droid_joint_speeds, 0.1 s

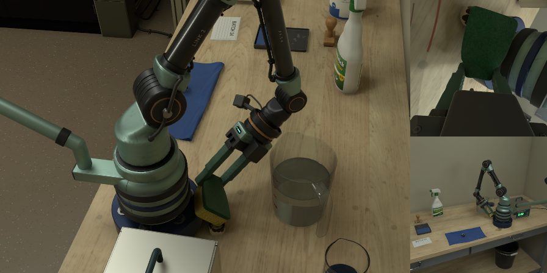R joints 57 31 137 59 89, 61 -95 54, -39 61 -69, -39 57 72, 39. Camera -598 -287 825, 70 21 -69, 22 -97 -7

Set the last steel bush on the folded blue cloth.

[-0.11, 0.09, -0.10, 0.10, -0.04, 0.54]
